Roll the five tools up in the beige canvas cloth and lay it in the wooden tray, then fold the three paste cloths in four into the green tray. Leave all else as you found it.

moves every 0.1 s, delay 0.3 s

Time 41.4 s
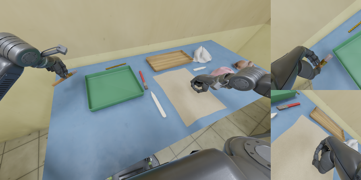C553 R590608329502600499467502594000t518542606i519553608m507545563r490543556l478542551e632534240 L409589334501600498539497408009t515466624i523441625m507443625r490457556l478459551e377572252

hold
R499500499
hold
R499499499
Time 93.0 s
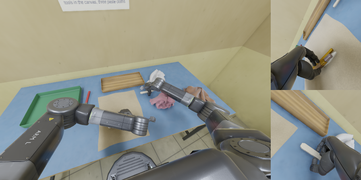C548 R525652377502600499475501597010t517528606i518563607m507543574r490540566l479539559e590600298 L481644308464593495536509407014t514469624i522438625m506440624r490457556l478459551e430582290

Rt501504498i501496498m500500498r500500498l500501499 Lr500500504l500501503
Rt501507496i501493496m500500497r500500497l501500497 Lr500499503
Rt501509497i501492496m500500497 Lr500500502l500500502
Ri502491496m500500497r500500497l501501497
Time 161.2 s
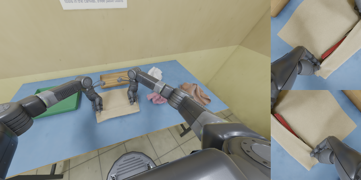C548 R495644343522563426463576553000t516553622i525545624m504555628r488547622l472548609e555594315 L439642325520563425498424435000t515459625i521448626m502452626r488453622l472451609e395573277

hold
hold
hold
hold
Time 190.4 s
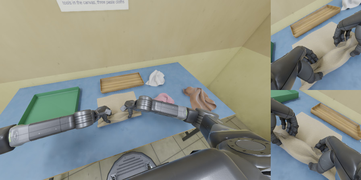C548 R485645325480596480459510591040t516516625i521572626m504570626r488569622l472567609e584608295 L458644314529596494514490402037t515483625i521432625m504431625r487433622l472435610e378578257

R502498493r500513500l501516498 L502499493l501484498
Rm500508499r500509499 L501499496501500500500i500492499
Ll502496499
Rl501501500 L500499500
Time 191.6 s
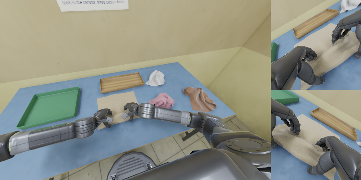C548 R486645321477597494459496591072t515503625i521590626m504591625r488591621l473590609e588611289 L458646310524597507515504401072t515496625i521409625m504410626r487409622l473409609e378584252

hold
R500502502t500502500m500497501r500497500l500499500 L499502502t500498500i500503500m500503500r500502500l499503501
R499502504501500500500t500508500i500494500m500491501r500491500l500494500 L499502504501500501500t500492500i500509500m500508500r500508500l499508501
R499502505t499512500i500491500m500488500r500488500l499491500 L499502505t500488500i500512500m500512500r500512500l499511500
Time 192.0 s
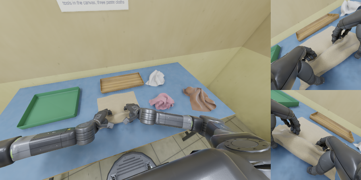C548 R486646321475597500459489591072t515503625i521590626m504591625r488591621l473589609e589612288 L459646310523596513514510402072t515497625i521409625m504410626r487409622l473409609e378585252

R498502506t499512500i500490500m500488500r500488500l499493499 L498503506i500512500m500512500r500512500l500507499
R498503506501500500500t499512500i500490500m500487500r500488500l499492499 L498503506501500500500t500488500i500512500m500512500r500512500
R499503506t499511500i500489500m500495500r500494500l500497500 L498503506t499489500i500507500m500506500r500505500l500505499
Rt499511500i500494500m500494500r500495500l500495500 Lt499489500i500505500m500506500r500505500l500504500
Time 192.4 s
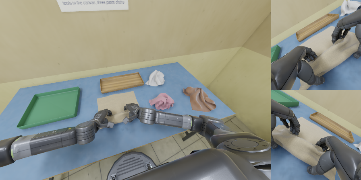C547 R486646322475597500459489590063t516506624i521585626m504583626r488583621l473582610e588612288 L458646311522597513514511402062t515494624i521417625m504417626r487416622l473418611e378585252

R500503504501500500500t499511500i500493500r500497500l500496500 Lt499489500i500504500r500504500l500505500
Rt499505499i500494499m500495499r500492500l500491500 Lt499494499i500504499m500503499r500508500l500507500
Rt500513498i500490498m500494499r500492500l500492500 Lt500487498i500509499m500505499r500508500l500508500
R500503502t500520496i500487497m500492498r500493500l501493500 Lt500481496i500513497m500507498r500507500l500507500
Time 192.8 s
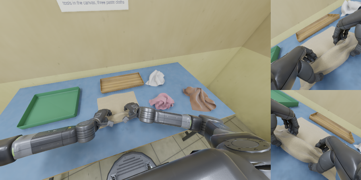C547 R486646324475597500459489590042t516516625i521574626m504573626r488573622l472576609e588612289 L458647313523596514514511402043t516485625i521427625m504428626r487426622l473425609e378585253

hold
Lr501504499l500502500
Ri500490498m501494498l500499500 Lr501504499
Ri500489498 Li499512498l500501500
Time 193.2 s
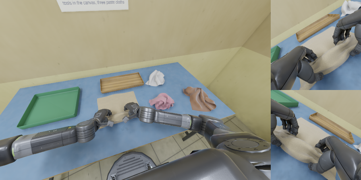C548 R486646324474597501459488590038t517516625i521570625m504568625r487567622l472565609e588612288 L458647313523596514514511402039t516485625i521429626m504432625r487434622l472434609e378585252

Rt500521496m500493498 Lt500479497
Rm500493498l500499500
Lt500479496i500513497m501505499l500501500
Lt500478496m501506499
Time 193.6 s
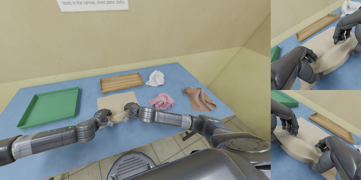C548 R486646324475597501459488590038t517516625i521570626m504568625r487567622l473564609e588612288 L458647313523596514514511402039t517485625i521429626m504432625r488435622l472435609e378585252

Rt499520496 Ll500501500
Rt499519497 Lt500479496l500501500
Ri499490498
Lt499480496i499512497
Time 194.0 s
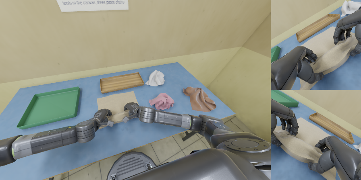C548 R486646324475597501459488590038t517516625i521569626m504567625r487567622l473563609e588612288 L458647313523596514514512402039t517485625i521429626m504433625r488435622l472436609e378585252

Lt499480497
Rt499518497i500491498 Lt499481497
Rt499517497m500494499
hold
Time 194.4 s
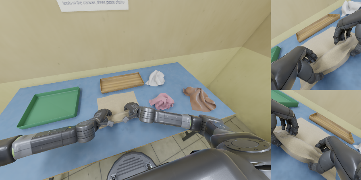C548 R486646324474597501459488590038t517515625i521569626m504567625r487566622l473563609e588612288 L458647313523596515514512402039t517485625i521430626m504433626r488435622l472437609e378585252

Lt499480497
Rt499516498i500492498l500499500
Rm501495498
Rt499515498
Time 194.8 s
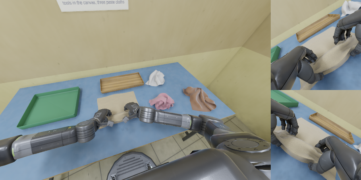C548 R486646324474597501459488590038t517515625i521569626m504567626r487566622l473563609e588612288 L458647313523596515514512402039t517485625i520430626m504433626r488435622l472437609e378585252

hold
Rt499516498
hold
Rt499517497i500491498 Li500511498
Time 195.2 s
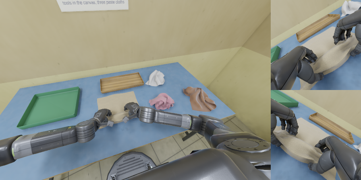C548 R486646324474597501459488590038t517515625i521569626m504567626r487566622l472562609e588612288 L458647313523596514514512402039t517485625i520430626m504433626r488435622l472437609e378585252

hold
hold
Rt499518497
Rm500494498 Lt499481497
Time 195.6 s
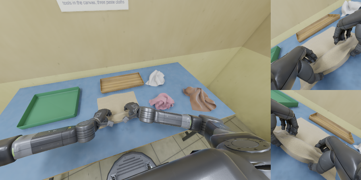C548 R486646324475597501459488590038t517515625i521569626m504567626r487566622l472562609e588612288 L458647313523596514514512402039t517485625i520430626m504433626r488435622l472437609e378585252

Rt499519497 Lt499482497m500505498
hold
Lt499483498i500510498m500504499
hold
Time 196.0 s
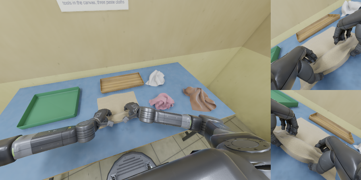C548 R486646324474597501459488590038t517515624i521569626m504567626r487566622l472562609e588612288 L458647313523596515514512402039t517485625i520430626m504433626r488435622l472437609e378585252

hold
hold
hold
Lt499484498
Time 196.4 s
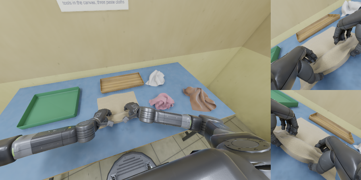C548 R486646324474597501459488590038t517515624i521569626m504567626r487566622l472562609e588612288 L458646313523596514514512402039t517485625i521430626m504433626r488436622l472437609e378585252

hold
hold
Lt499485498i500509498
hold
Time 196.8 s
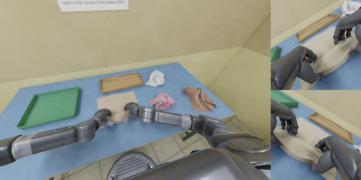C548 R486646324474597501459488590038t517515624i521569626m504567626r487566622l472562609e588612288 L458646313523596514514512402039t517485625i521430626m504433626r488436622l472437609e378585252

hold
hold
hold
hold
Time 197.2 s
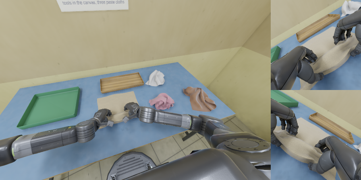C548 R486646324474597501459488590038t517515624i521569626m504567626r487566622l472562609e588612288 L458646313523596514514512402039t517486625i521430626m504433626r488436622l472437609e378585252

hold
hold
hold
hold
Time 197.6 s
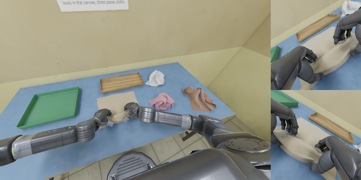C548 R486646324475597501459488590038t517515624i521569626m504567626r487566622l472562609e588612288 L458646313523596514514512402039t517486625i521430626m504433626r488436622l472437609e378585252

hold
hold
hold
hold
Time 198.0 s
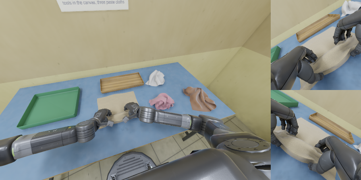C548 R486646324475597501459488590038t517515624i521569626m504567626r487566622l472562609e588612288 L458646313523596514514512402039t517486625i521430626m504433626r488436622l472437609e378585252

hold
hold
hold
hold
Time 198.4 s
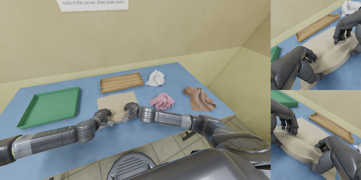C548 R486646324475597501459488590038t517515624i521569626m504567626r487566622l472562609e588612288 L458646313523596514514512402039t517486625i521430626m504433626r488436622l472437609e378585252

hold
hold
hold
hold
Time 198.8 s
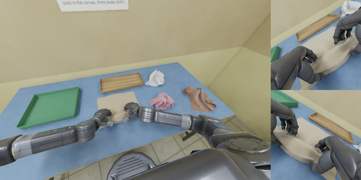C548 R486646324475597501459488590038t517515624i521569626m504567626r487566622l472562609e588612288 L458646313523596514514511402039t517486625i521430626m504433626r488436622l472437609e378585252

hold
hold
hold
hold
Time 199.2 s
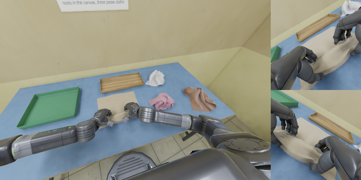C548 R486646324475597501459488590038t517515624i521569626m504567626r487566622l472562609e588612288 L458646313523596514514511402039t517486625i521430626m504433626r488436622l472437609e378585252

hold
hold
hold
hold
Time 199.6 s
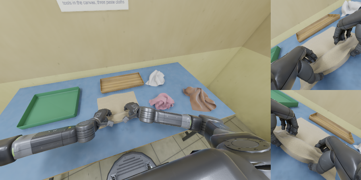C548 R486646324475597501459488590038t517515624i521569626m504567626r487566622l472562609e588612288 L458646313523596514514511402039t517486625i521430626m504433626r488436622l472437609e378585252

hold
hold
hold
hold
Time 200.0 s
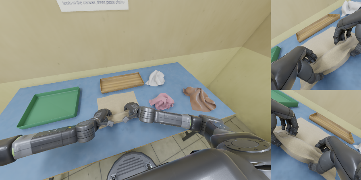C548 R486646324475597501459488590038t517515624i521569626m504567626r487566622l472562609e588612288 L458646313523596514514512402039t517486625i521430626m504433626r488436622l472437609e378585252

hold
hold
hold
hold
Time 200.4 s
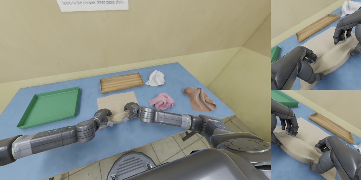C548 R486646324475597501459488590038t517515624i521569626m504567626r487566622l472562609e588612288 L458646313523596514514512402039t517486625i521430626m504433626r488436622l472437609e378585252

hold
hold
hold
hold
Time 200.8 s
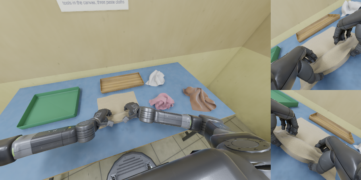C548 R486646324475597501459488590038t517515624i521569626m504567626r487566622l472562609e588612288 L458646313523596514514512402039t517486625i521430626m504433626r488436622l472437609e378585252

hold
hold
hold
hold
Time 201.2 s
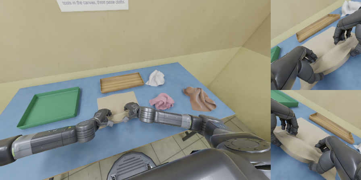C548 R486646324475597501459488590038t517515624i521569626m504567626r487566622l472562609e588612288 L458646313523596514514512402039t517486625i521430626m504433626r488436622l472437609e378585252

hold
hold
hold
hold
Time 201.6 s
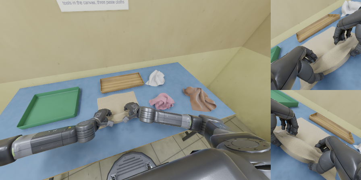C548 R486646324475597501459488590038t517515624i521569626m504567626r487566622l472562609e588612288 L458646313523596514514512402039t517486625i521430626m504433626r488436622l472437609e378585252

hold
hold
hold
hold
hold
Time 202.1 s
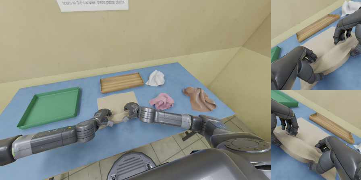C548 R486646324475597501459488590038t517515624i521569626m504567626r487566622l472562609e588612288 L458646313523596514514512402039t517486625i521430626m504433626r488436622l472437609e378585252

hold
hold
hold
hold
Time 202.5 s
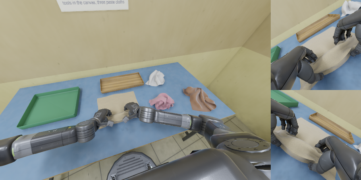C548 R486646324475597501459488590038t517515624i521569626m504567626r487566622l472562609e588612288 L458646313523596514514511402039t517486625i521430626m504433626r488436622l472437609e378585252

hold
hold
hold
R500502500
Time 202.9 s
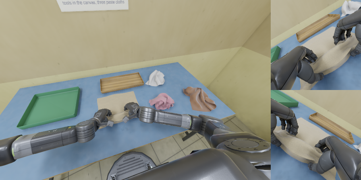C548 R486646324475597501459488590038t517515624i521569626m504567626r487566622l472562609e588612288 L458646313523596514514512402039t517486625i521430626m504433626r488436622l472437609e378585252

R500501501497500499500 L499502500498500500500
R500500501494500498500 L499500500495500499500
R500498502491500497500e495493513 L499499501491499497500e499487508
R500497502489500497500t499516498i499492498m500495499 L499497502488499497500t499484498
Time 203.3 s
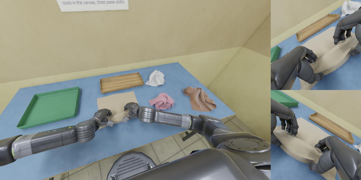C548 R486646324475597501459488590038t517515624i521569626m504567626r487566622l472562609e588611289 L458646313523596514514511402039t517486625i521430626m504433626r488436622l472437609e378585252

R500496502487500496500t499515498 L499495503486500496500t499488499i500508499m500503499r500502499
R500495502487500496500t499516498 L499494502486500496500t499486498
R500494502487500496500t499517497i500492498m500495498 L498494502487500496500t499485498i500509498m500504499l500501500
R500494502487500496500 L499494501487500497500
